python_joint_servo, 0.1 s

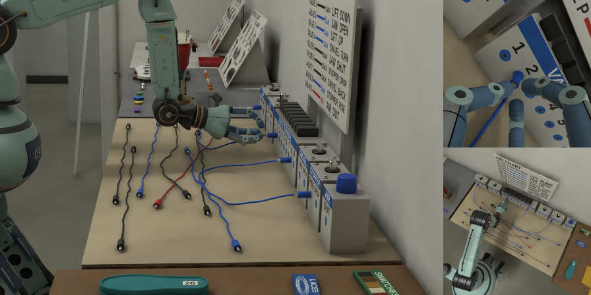R joints -14 58 110 7 -71 60, 627 134 844, 96 11 -25, 22 -87 44, 15, tips 0 -13 144, 14 6 145, -15 8 146. Torso joints 280. Base. Camera 401 -1763 1344, 7 96 -28, 100 -6 2
arm.servo_j([-0.236, 1.011, 1.916, 0.126, -1.239, 1.054])
arm.gripper.move(0.015)
arm.move_thumb(0.000, -0.013, 0.144)
arm.move_index(0.014, 0.006, 0.145)
arm.move_middle(-0.015, 0.008, 0.146)
torso.move(0.280)
base.move(0.000, 0.000, 0.000)

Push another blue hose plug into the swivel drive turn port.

arm.servo_j([-0.251, 0.913, 2.016, 0.254, -1.227, 1.063])
arm.gripper.move(0.020)
arm.move_thumb(0.000, -0.017, 0.146)
arm.move_index(0.017, 0.009, 0.146)
arm.move_middle(-0.016, 0.009, 0.146)
